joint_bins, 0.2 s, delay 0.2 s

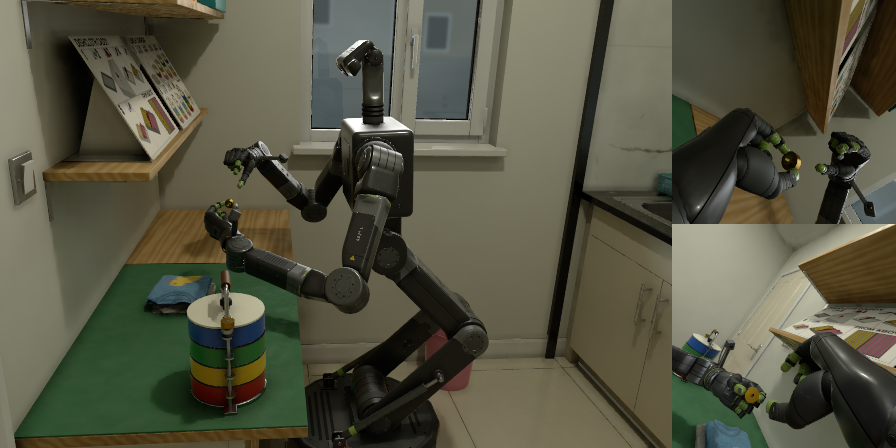R joints 24 25 -8 124 94 -58 -35, 401 -48 295, 24 78 -58, 17 55 82, 26, tips 15 18 124, 15 75 125, 7 43 74, -10 40 66, -22 39 59. L joints 20 34 -30 103 139 -36 2, 426 39 234, -30 -92 25, -95 29 -8, 12, tips 15 -28 124, 15 -65 126, 7 -44 67, -10 -41 59, -22 -40 54. Torso joints 270. Base. Camera 305 1635 700, -11 -94 -31, -99 11 3

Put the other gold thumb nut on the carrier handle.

130 124 122 125 125 129 126 70 128 128 128 128 128 128 128 128 128 128 128 128 128 128 128 117 115 141 126 128 120 134 0 128 128 128 128 128 128 128 128 128 128 128 128 128 128 128 129 128 128 128
